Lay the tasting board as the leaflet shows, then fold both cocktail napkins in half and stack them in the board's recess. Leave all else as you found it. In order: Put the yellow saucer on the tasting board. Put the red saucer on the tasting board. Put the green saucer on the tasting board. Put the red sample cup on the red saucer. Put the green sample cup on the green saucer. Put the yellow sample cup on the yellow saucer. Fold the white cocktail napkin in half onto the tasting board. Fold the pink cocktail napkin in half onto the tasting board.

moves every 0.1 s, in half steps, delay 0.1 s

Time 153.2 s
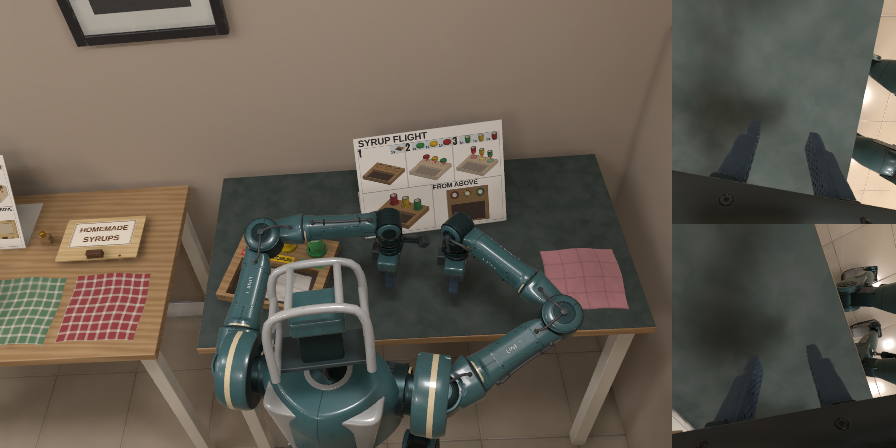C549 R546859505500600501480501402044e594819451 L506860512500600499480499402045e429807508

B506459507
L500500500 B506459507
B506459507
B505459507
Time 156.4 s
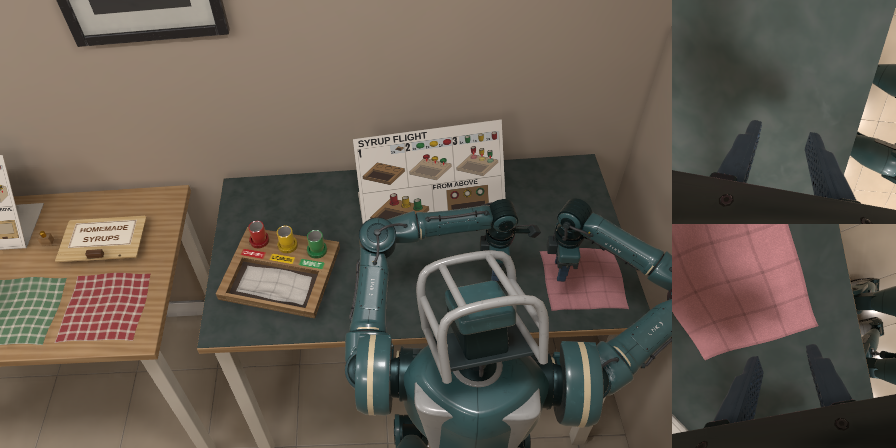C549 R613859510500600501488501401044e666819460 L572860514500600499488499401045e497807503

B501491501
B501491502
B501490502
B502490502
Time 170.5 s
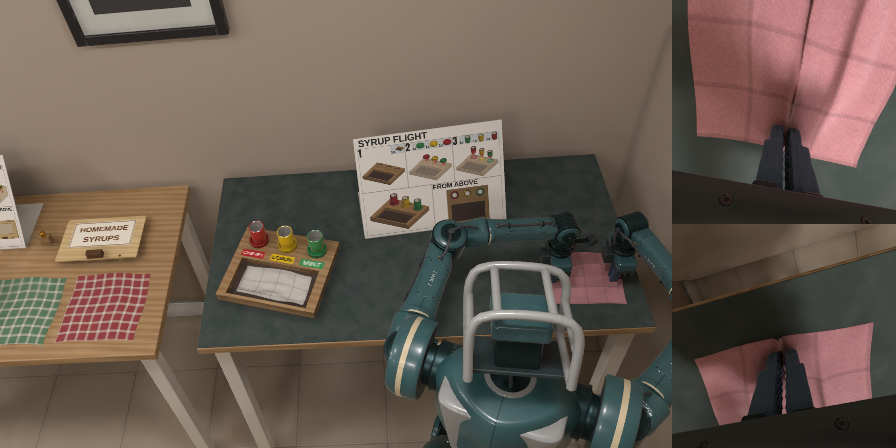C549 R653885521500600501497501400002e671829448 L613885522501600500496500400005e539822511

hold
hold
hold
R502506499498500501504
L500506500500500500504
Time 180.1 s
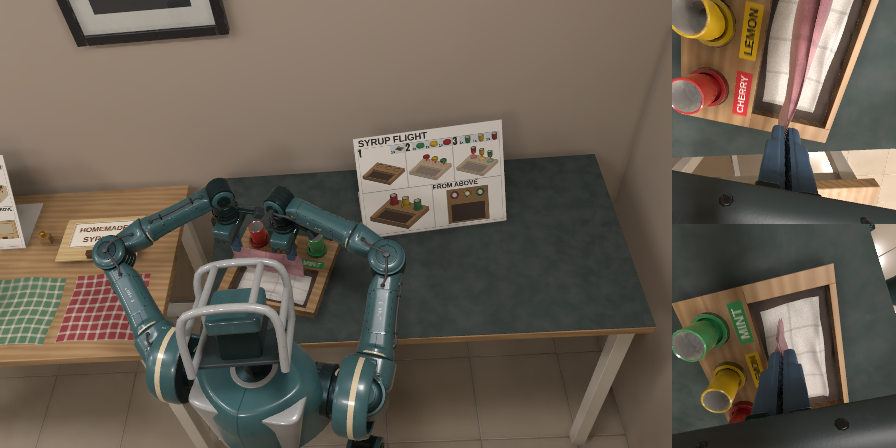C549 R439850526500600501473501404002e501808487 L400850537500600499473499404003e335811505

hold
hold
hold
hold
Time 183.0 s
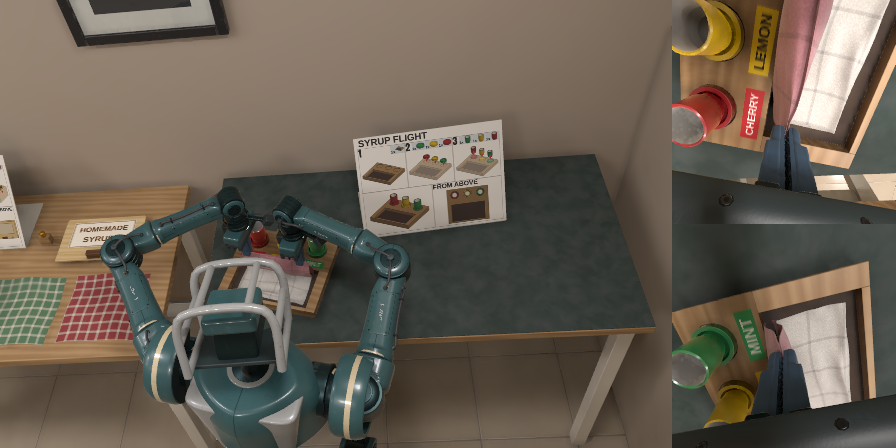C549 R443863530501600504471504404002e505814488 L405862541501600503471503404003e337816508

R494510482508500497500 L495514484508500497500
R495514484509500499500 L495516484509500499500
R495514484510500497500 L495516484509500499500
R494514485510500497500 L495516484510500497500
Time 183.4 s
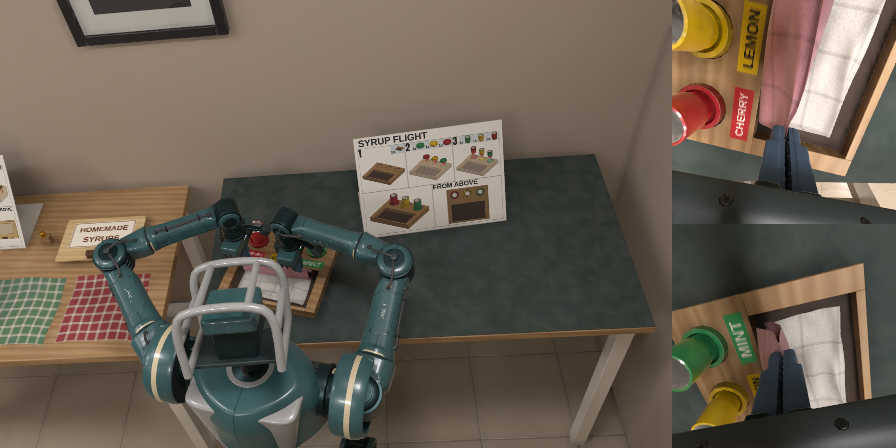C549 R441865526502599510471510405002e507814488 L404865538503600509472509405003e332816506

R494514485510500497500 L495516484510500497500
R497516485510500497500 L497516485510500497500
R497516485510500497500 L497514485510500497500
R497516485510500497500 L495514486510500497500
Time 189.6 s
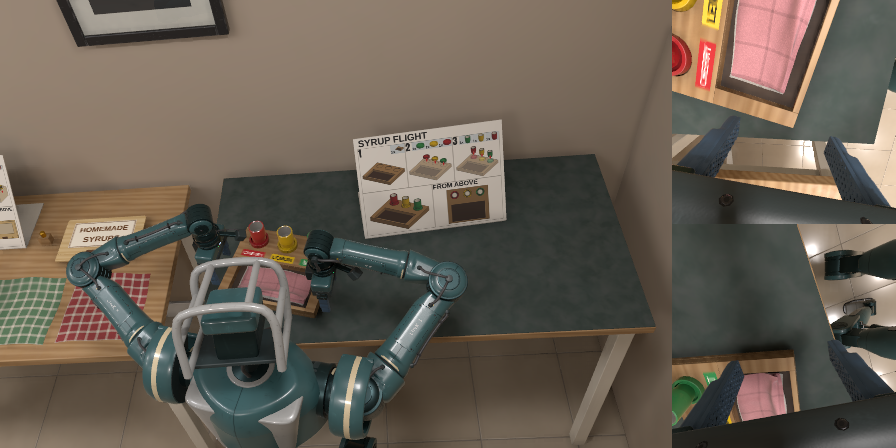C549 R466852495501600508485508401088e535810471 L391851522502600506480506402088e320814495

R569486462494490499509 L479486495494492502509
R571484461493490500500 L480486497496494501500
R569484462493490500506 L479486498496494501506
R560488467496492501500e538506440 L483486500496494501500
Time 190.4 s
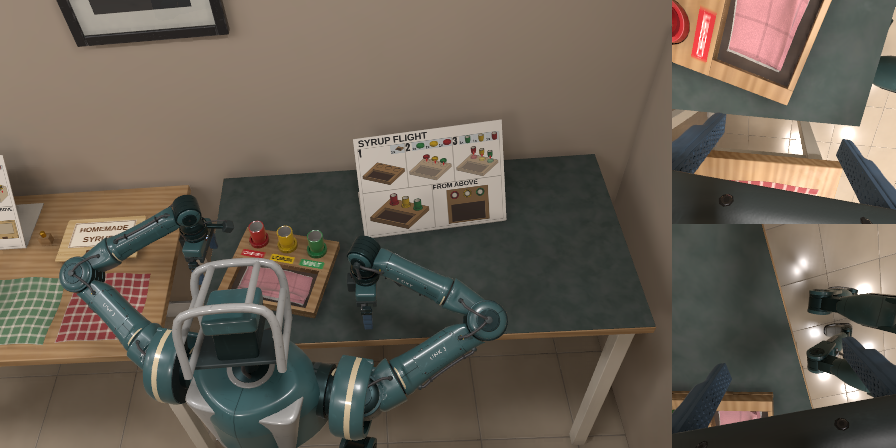C549 R490848482499600502496502400110e553815449 L383846521500600500488500401110e317813492

hold
L500500500
hold
R500500500
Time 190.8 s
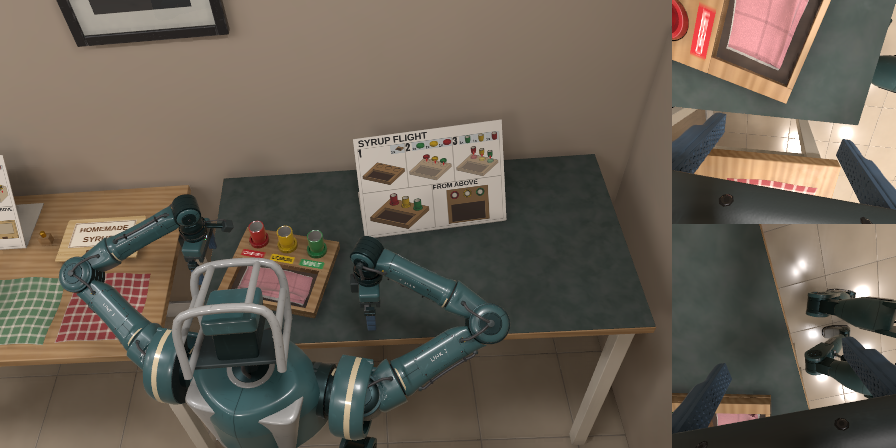C549 R491848481500600501497501400110e554816447 L383846521500600499488499401110e317813492

hold
hold
hold
hold
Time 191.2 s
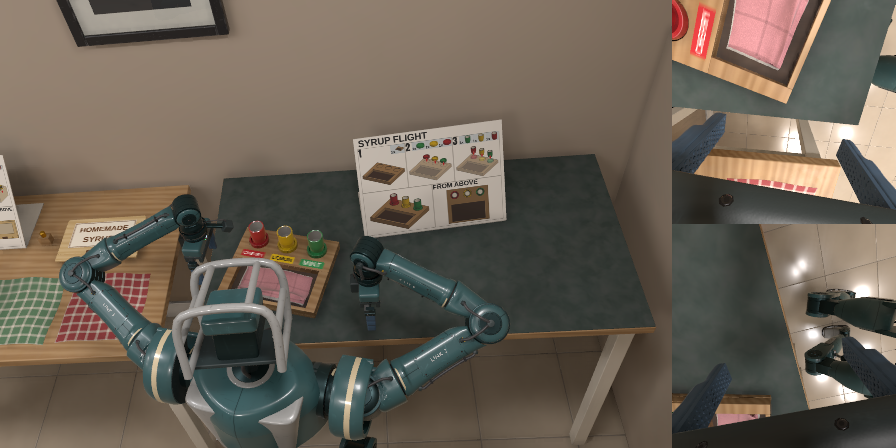C549 R491848481500600501497501400110e554816447 L383846521500600499488499401110e317813492

hold
hold
hold
hold
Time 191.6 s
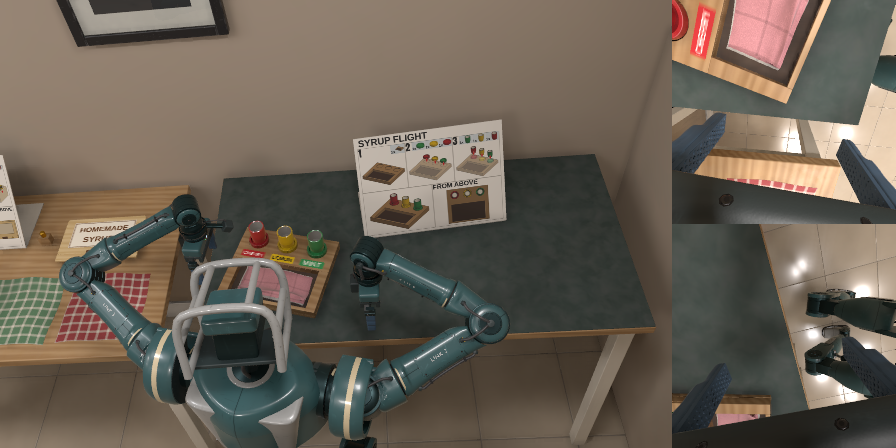C549 R491848481500600501497501400110e554816447 L383846521500600499488499401110e317813492

done
